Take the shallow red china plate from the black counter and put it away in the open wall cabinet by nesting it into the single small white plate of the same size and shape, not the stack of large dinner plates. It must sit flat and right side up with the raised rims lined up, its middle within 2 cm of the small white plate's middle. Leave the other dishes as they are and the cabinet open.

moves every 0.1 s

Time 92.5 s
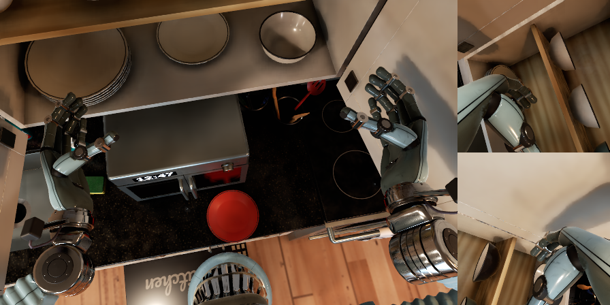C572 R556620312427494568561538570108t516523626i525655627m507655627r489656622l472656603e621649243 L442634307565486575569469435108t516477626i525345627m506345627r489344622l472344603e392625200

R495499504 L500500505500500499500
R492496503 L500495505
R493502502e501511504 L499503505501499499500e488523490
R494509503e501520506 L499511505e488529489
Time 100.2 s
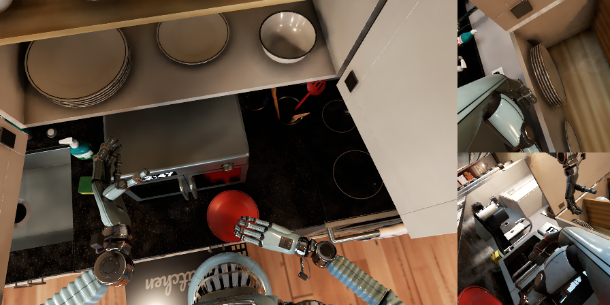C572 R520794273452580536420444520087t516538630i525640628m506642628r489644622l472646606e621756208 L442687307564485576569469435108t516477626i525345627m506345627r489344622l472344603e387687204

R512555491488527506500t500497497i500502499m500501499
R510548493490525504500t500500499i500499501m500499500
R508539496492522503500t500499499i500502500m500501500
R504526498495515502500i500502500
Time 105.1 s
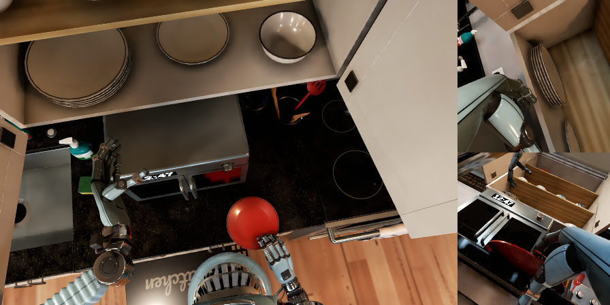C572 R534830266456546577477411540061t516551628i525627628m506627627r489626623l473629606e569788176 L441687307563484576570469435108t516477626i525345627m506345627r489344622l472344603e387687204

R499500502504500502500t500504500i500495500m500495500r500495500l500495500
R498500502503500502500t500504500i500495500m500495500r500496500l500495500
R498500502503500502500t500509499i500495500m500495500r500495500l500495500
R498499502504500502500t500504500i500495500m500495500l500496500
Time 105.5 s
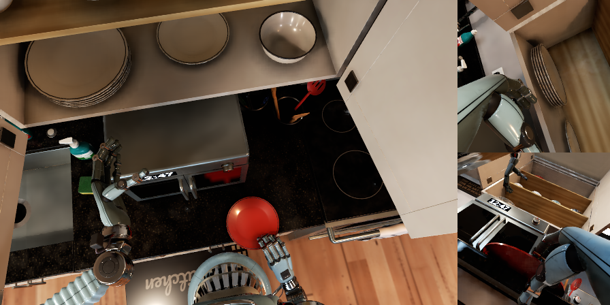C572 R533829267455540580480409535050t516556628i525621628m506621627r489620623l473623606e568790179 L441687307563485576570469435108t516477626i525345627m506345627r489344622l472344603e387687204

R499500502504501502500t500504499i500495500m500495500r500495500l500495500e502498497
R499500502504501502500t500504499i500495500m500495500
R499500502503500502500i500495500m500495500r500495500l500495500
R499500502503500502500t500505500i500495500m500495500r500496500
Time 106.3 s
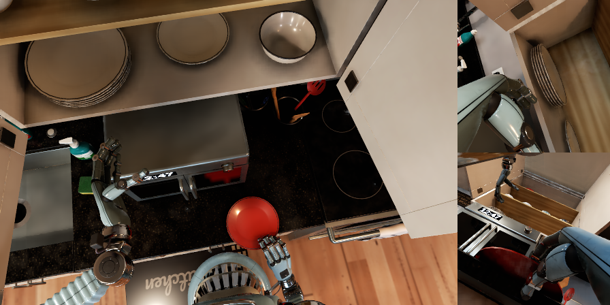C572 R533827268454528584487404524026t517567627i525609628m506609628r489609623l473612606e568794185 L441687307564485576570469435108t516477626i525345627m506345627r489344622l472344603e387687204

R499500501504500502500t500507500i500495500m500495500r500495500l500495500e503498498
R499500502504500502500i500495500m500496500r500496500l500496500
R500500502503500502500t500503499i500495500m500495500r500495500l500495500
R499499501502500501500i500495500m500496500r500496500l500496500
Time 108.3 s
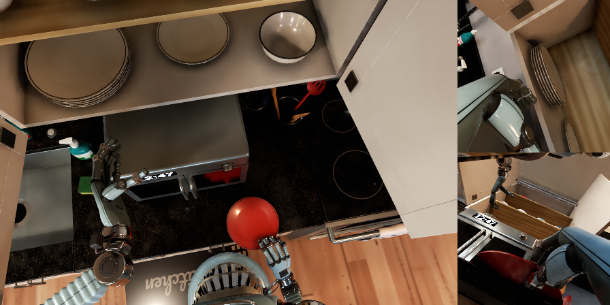C572 R533825268453520586490402518000t516581626i524596627m507596627r488597622l472598606e568795188 L441687307563484576570469435108t516477626i525345627m506345627r489344622l472344603e387687204

R501478499509499506500
R501466500513497508500
R502460502515495509500
R503456503515494510500i499489496r500498500l500498499
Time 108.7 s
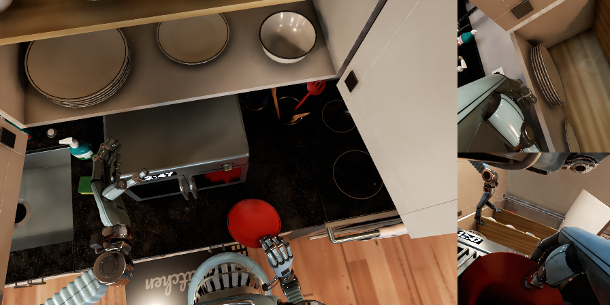C572 R534813268449504586498400504000t517581626i524598628m507595627r488596622l472598607e569795189 L441687307564484576570469435108t516477626i525345627m506345627r489344622l472344603e387687204

R503455503514493510500
R502454504512492509500
R502452505510492507500
R503450506508491506500
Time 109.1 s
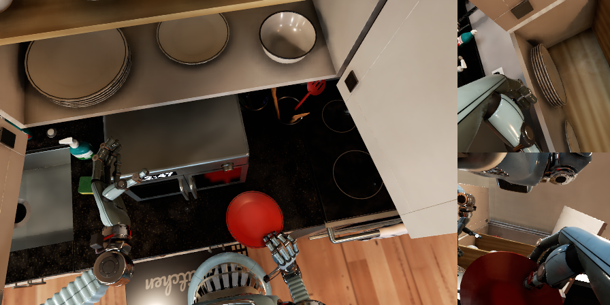C572 R535788269440480577513402485000t517581626i525597629m507595627r488595622l472598606e574795190 L441687307563484576570469435108t516477626i525345627m506345627r489344622l472344603e387687204

R503448507506490505500
R502447508504490504500
R502447508503490504500
R503448508503490504500
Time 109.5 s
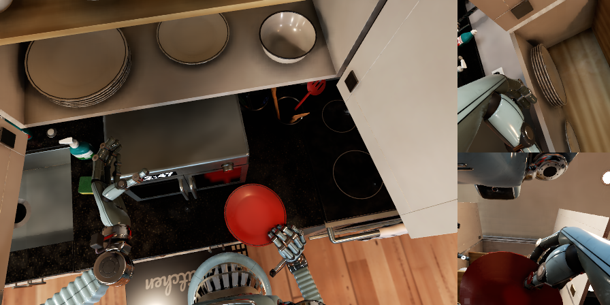C572 R536764271430473566521404482000t517581626i525597629m507595627r488595622l472597606e582791191 L441687307563484576570469435108t516477626i525345627m506345627r489344622l472344603e387687204

R503448508503490504500
R502447508503490504500
R502447508503490504500
R502448509503491505500
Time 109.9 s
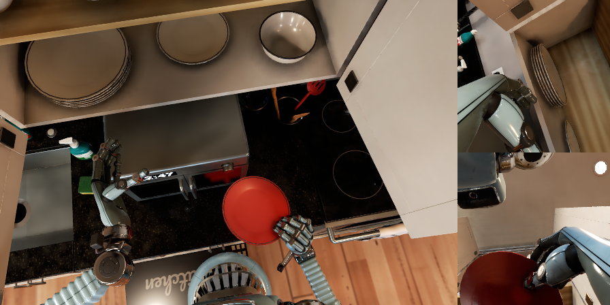C572 R537740273421467552528405483000t517581626i525597629m507595627r488595622l472597606e591789198 L441687307563484576570469435108t516477626i525345627m506345627r489344622l472344603e387687204

R502448510503491505500
R499448513502493504500
R495450516501496502500
R491453521501500502500
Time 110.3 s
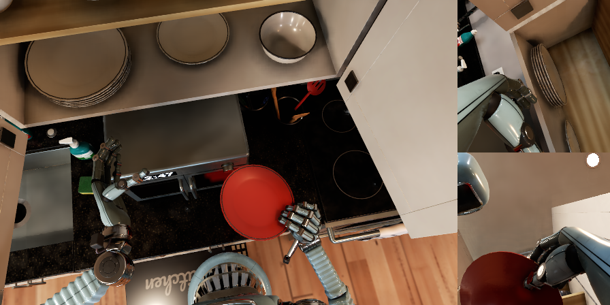C572 R536716277417463542533407484000t517581626i525597629m507595627r488595622l472597606e595790212 L441687307563484576570469435108t516477626i525345627m506345627r489344622l472344603e387687204

R487456525500504501500
R484460530499508500500
R481463533498511500500t499511495i497488495r500498500l501498500
R479466534498513499500
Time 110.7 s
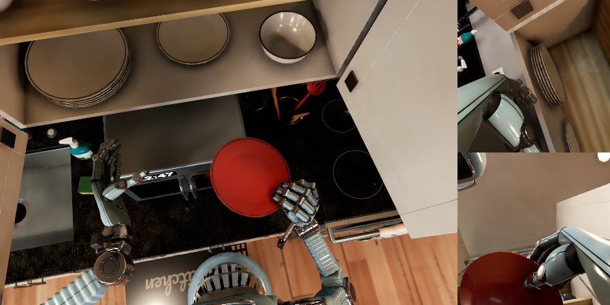C572 R530697289421464550530407482000t517581626i525598629m507595627r488594622l472597606e587795234 L441687307563485576570469435108t516477626i525345627m506345627r489344622l472344603e387687204

R478467535498514498500
R478467536497514499500
R478467536497514499500
R477468536498514498500
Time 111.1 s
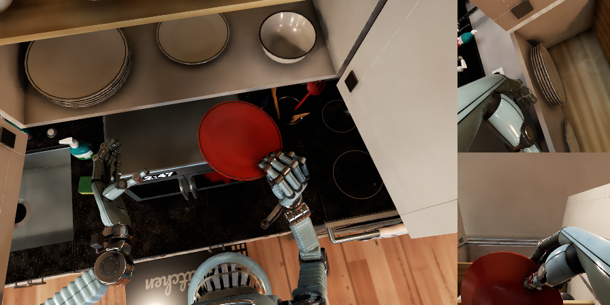C572 R520682304431469565523405480000t516581626i524597628m507595627r488594622l473597607e568795257 L441687307563485576570469435108t516477626i525345627m506345627r489344622l472344603e387687204

R477467537498514498500i499488494m499497499r500498499l501499499
R477467537498514498500
R478469535498513498500
R486481523498508499500
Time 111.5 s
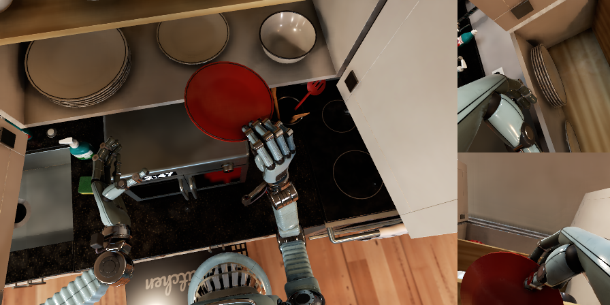C572 R511667319443474578515403479000t516581626i525597628m506595627r488594622l473598606e549786275 L441687307563484576570469435108t516477626i525345627m506345627r489344622l472344603e387687204

R494494510l500500499
hold
hold
hold
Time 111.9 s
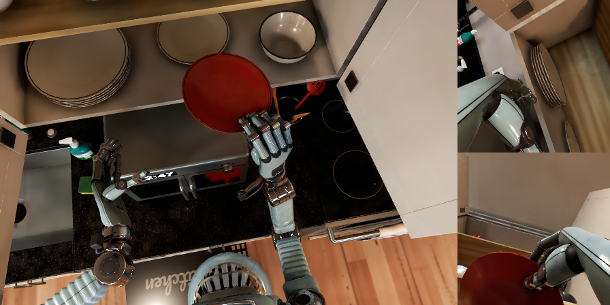C572 R511665320445475580514403480000t516581626i525597628m506595627r488594622l473599606e546785277 L442687307564484576570469435108t516477626i525345627m506345627r489344622l472344603e387687204

R498501504501500501500
R494500513500501498500
R485498531496502493500
R479498545494503490500
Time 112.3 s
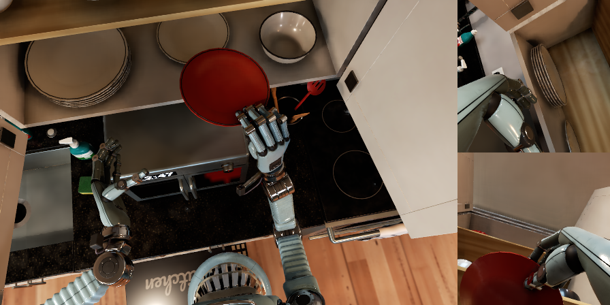C572 R509665324446478581511403481000t516581626i525597628m506595627r488594622l473599606e548782280 L441687307563484576570469435108t516477626i525345627m506345627r489344622l472344603e387687204

R477498550493504490500
R477498549493504489500
R477497547493503489500
R478498546493503490500
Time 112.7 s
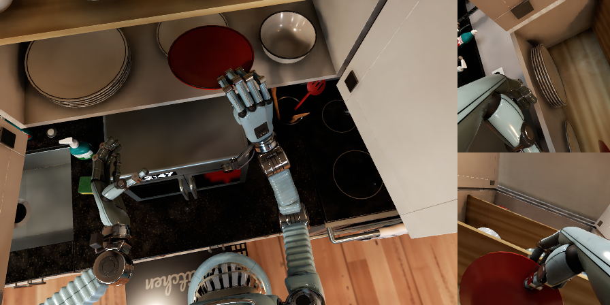C572 R499665347448498586492401493000t516581626i525597628m506595628r488594622l473599606e552770290 L441687307563484576570469435108t516477626i525345627m506345627r489344622l472344603e387687204

R478499545493504491500
R479501542493504492500
R479502537493505494500t500511495l500500501
R480504534493505496500
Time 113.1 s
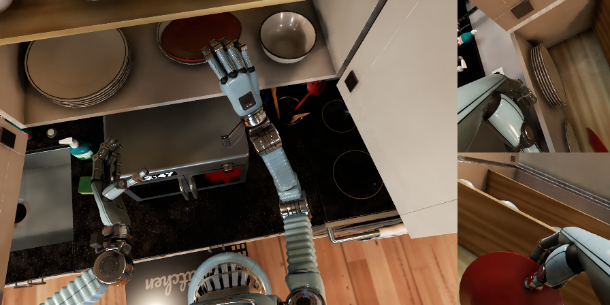C572 R492666363454513588481402504000t516581626i525597628m506595628r488594622l473599606e549759297 L441687307563484576570469435108t516477626i525345627m506345627r489344622l472344603e387687204

R481505532493505496500
R482506530493505497500
R484507527493505497500
R487509521493504497500
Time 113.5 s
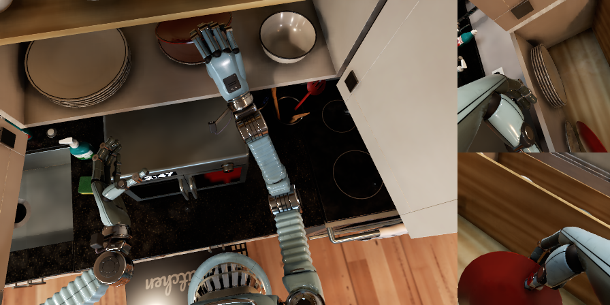C572 R485669376461525589476404517000t516581626i525597628m506595628r488594622l472599607e541753299 L441687307563484576570469435108t516477626i525345627m506345627r489344622l472344603e387687204

R492511512494503498500
R496513506495502499500
R498513504496501500500
R497513504494501500500
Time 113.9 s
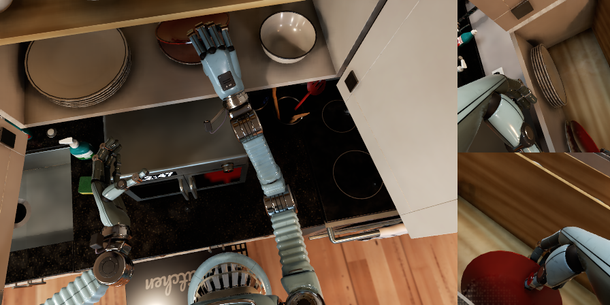C572 R483675380466535587475407528000t516581625i525596627m506595628r488594622l472599607e538754299 L441687307563484576570469435108t516477626i525345627m506345627r489344622l472344603e387687204

R497514505492501499500
R497515505492501499500
R497516505491501499500
R497515505491501499500
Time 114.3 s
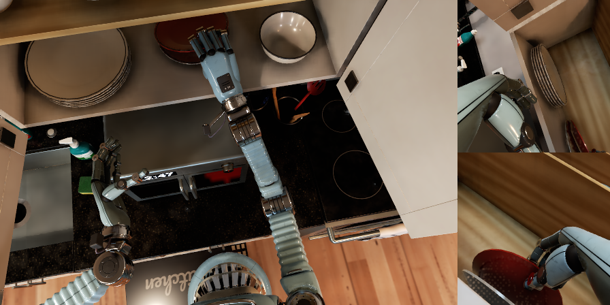C572 R483682380468547583474412540000t516580626i525595626m506595627r488594622l473599607e536755298 L441687307563484576570469435108t516477626i525345627m506345627r489344622l472344603e387687204

R497513504492501499500
R497512504494501499500
R497510505496501499500
R497507505
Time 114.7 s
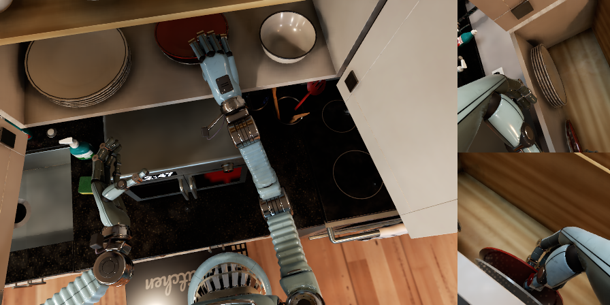C572 R483687380470554579475416548000t516579626i525595626m506595627r488593622l473599607e535756297 L441687307563484576570469435108t516477626i525345627m506345627r489344622l472344603e387687204

hold
hold
R498502503
hold
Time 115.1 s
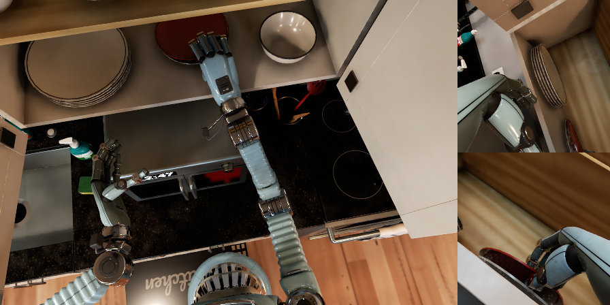C572 R482688380470554578474416548000t516579626i525595626m506595627r488593622l473599607e535756297 L441687307563484576570469435108t516477626i525345627m506345627r489344622l472344603e387687204

hold
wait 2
R497501505
R496502506
hold
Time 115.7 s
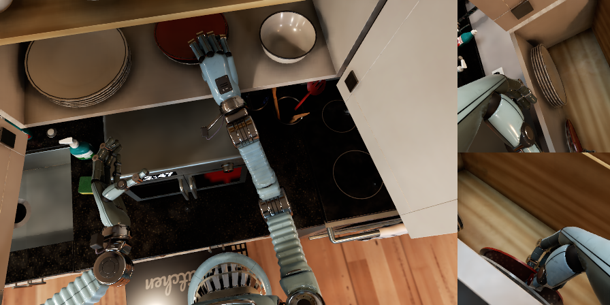C572 R482688381470554578474416548000t516579626i525595626m506595627r488593622l473599607e535756297 L441687307563484576570469435108t516477626i525345627m506345627r489344622l472344603e387687204

hold
R497498505i498492498l500499499
R496496506499499499500t500508497i499494499m500498500
R496497507t500503499i500498500m500499500r500499500l500500501
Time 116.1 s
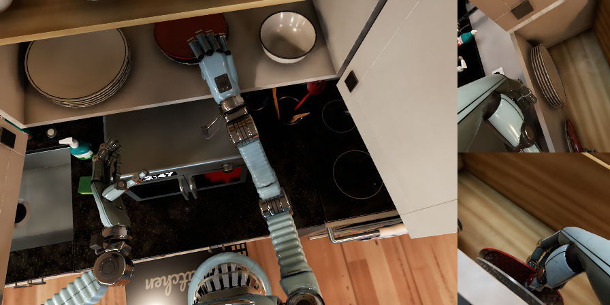C572 R482687381469555578474416548000t515579626i524594626m506595627r488593622l472598606e535755298 L441687307563484576570469435108t516477626i525345627m506345627r489344622l472344603e387687204

R497498507499500499500t500499500i500501500m500501500r500501500l500502501
R498499506t500494500i500504500m500504500r500504500l500505501
R499499504t500501500i500496500m500496500r500497500l500496500
R501498499t500502498i500497500m500497500r500497500l500497500
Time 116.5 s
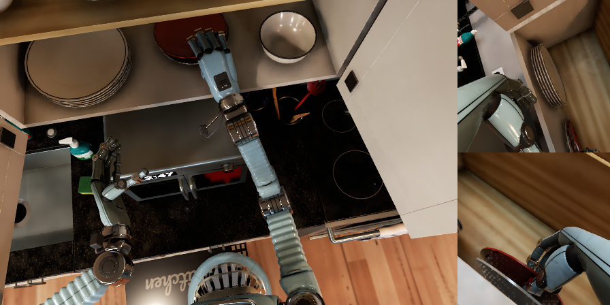C572 R482686381470555578473417549004t515574627i525594626m506595627r488593622l472598607e535754298 L441687307563485576570469435108t516477626i525345627m506345627r489344622l472344603e387687204

R502498494t500504500i500506500m500506500r500506500l500506499
R502499493t501493498i501512500m500513500r500516501l501512500
R502499493t501491498i500515501m500513500r500514500
R501499494t503496496i500510501m500509500r500511500l500509499
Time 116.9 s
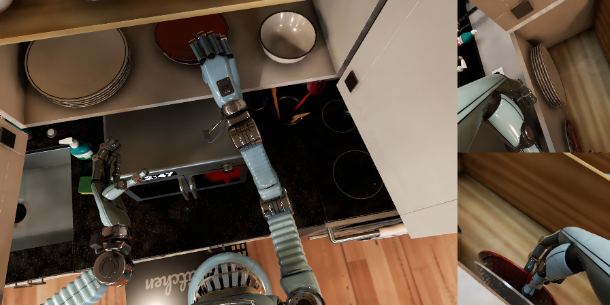C572 R483685377470555578474417548019t516569627i525605626m506605627r488605622l473608607e535755298 L441687307564484576570469435108t516477626i525345627m506345627r489344622l472344603e387687204

R501502496t502495497i500506501m500506500r500507500l500507499
R501501496t501492498
R502500495t500487497i500504500m501504500r501505500l500505500
R503498491t500491498
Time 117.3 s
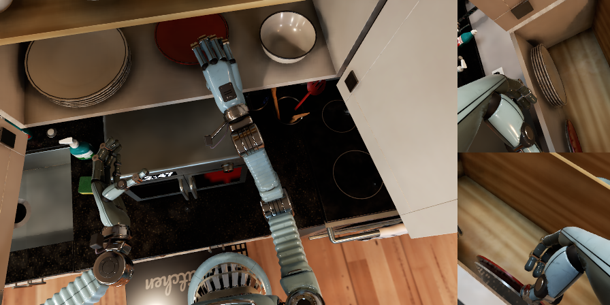C572 R485685373470555578473417549033t518563624i525612627m506612627r489613622l473616606e536757297 L441687307564484576570469435108t516477626i525345627m506345627r489344622l472344603e387687204

R504495486t499494502i500504500m500504500r500503500l500503500
R507493480t498499504i500503500m500504500r500503500l500503500
R510492475500500501500t498494504i500505500m500506500r500506500l500506500
R514492470501499502500t499486502i500501500m500503500
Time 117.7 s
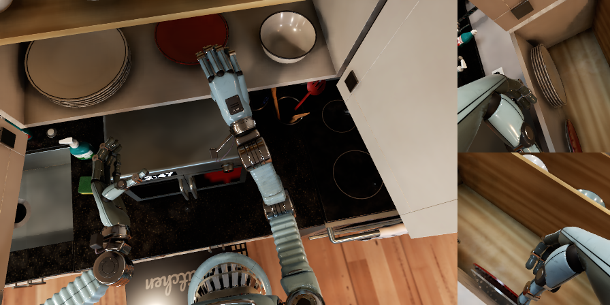C572 R489682362469554578474416548046t516555630i525617627m507617627r489618622l472621606e538759296 L441687307564484576569469435108t516477626i525345627m506345627r489344622l472344603e387687204

R517493467503499503500t500492500i500496500m500496500r500496500l500496500
R518493466504499504500t500502498i500506500m500505500r500504500l500504500
R518493465504499504500t500491497i500510500m500509500r500508500l500508500
R518493465504499504500i500507500m500508500
